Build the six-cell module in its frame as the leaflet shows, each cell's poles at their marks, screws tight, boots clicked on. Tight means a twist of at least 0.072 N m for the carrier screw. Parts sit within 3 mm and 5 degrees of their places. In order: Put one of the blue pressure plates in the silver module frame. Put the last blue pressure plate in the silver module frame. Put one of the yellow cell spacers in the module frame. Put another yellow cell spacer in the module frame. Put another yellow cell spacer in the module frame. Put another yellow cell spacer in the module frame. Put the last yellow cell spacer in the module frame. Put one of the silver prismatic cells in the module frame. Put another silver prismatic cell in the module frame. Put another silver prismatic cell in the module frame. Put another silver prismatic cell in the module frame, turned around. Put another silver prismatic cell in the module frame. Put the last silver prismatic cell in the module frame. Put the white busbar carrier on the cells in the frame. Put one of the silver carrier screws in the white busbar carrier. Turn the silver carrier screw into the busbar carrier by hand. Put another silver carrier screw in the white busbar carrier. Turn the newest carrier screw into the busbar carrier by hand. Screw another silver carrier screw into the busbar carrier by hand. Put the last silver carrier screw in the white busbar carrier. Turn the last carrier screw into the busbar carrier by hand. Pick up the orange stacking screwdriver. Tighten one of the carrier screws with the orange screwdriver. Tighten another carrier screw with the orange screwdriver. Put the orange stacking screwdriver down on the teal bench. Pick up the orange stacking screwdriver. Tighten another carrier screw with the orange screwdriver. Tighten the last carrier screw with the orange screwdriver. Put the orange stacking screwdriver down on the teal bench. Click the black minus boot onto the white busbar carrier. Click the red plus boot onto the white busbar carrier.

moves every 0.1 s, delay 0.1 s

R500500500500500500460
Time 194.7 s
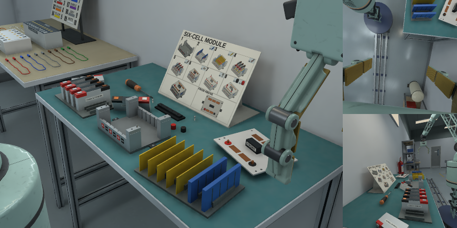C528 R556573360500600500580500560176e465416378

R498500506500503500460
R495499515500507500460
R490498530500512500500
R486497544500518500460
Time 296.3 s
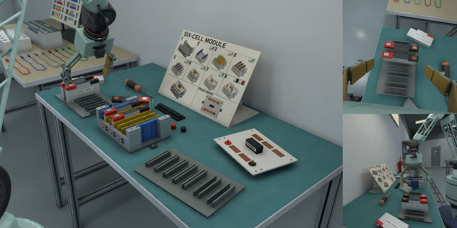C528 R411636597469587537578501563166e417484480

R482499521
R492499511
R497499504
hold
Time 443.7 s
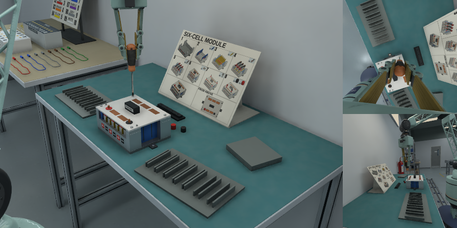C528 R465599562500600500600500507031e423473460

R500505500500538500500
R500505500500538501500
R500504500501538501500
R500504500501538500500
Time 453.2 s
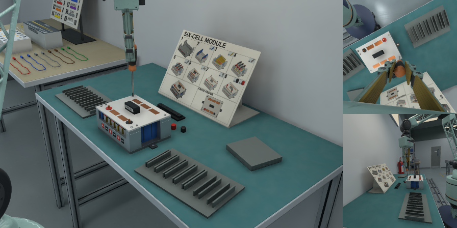C528 R464600562501600500497500600033e422473459

R500500500500499500500
hold
hold
hold
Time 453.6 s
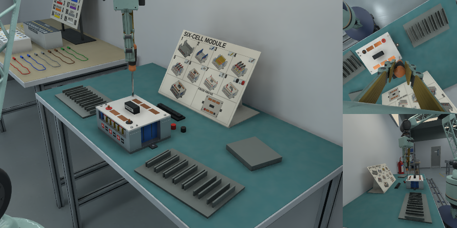C528 R464600562501600501496499600033e422473459

hold
R500499500
R500497500
R500495500
R499494499500499499500
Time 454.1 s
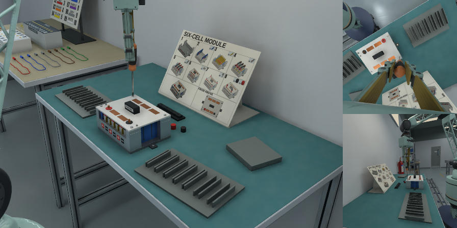C528 R464599562501600501496500600033e422473459

R495494495500495500500
R489493489500489500500
R480495480500479500500
R472497472499471500500
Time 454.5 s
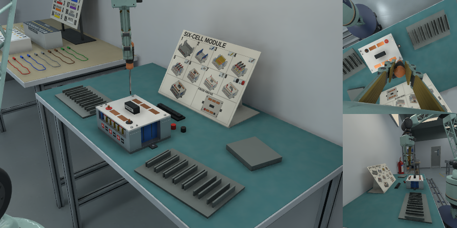C528 R460597558501600501479499598033e419470454

R467499466499467500500
R466499465498466501500
R468499467498468502500
R471499472498471502500
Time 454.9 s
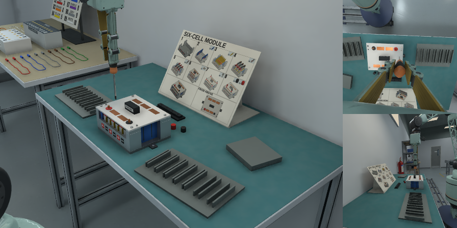C528 R446597543502600502436500576033e411464440

R479500478498478502500
R486501485498486501500
R493502493498493501500
hold
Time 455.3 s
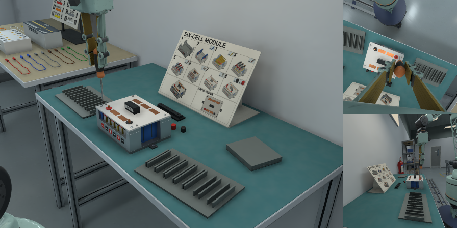C528 R439597536501600501419501559033e408462433

R501500501
hold
hold
hold
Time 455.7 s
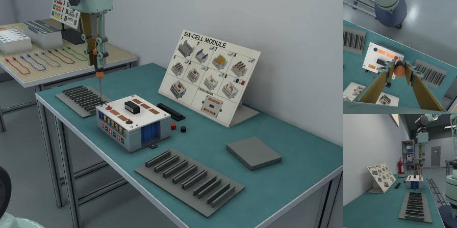C528 R439597537501600500419501559033e408462434

R498500505
R496501509
R495502510
R497502507
R498502504501500501500
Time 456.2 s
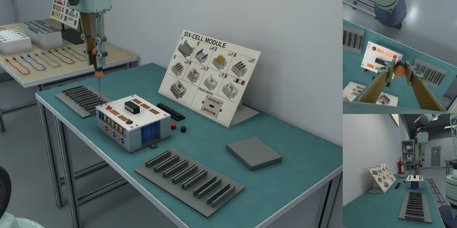C528 R437598540501600499419501559033e408463438

R500503502
R500503500
R500503500
R500503500
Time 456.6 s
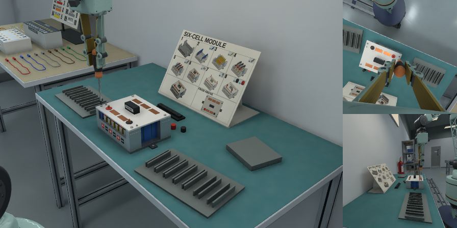C528 R437599541500600500419500559033e408463438

R500503500
R500503499
R499503500
R500504500
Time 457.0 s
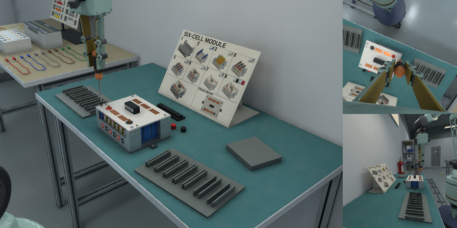C528 R437600540500600500419500559033e408463438

hold
hold
hold
R499504500500506500500
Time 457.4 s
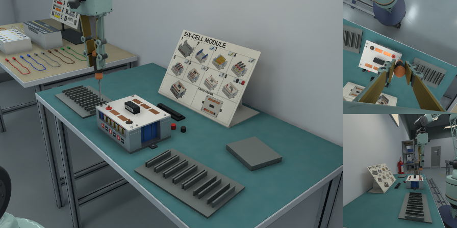C528 R437600540500600500419500559033e408463438

R500504500500514500500
R500504501500524500500
R500504501500533500500
R500504501500537500500
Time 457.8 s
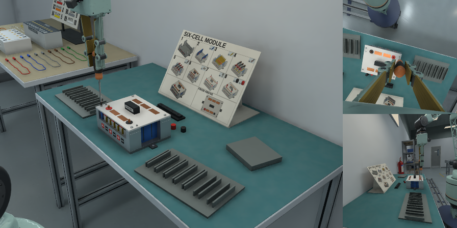C528 R437600541500600500437500578033e408464439

R500504500500538500500
R501504500500538501500
R501504501500538501500
R501504501500538500500
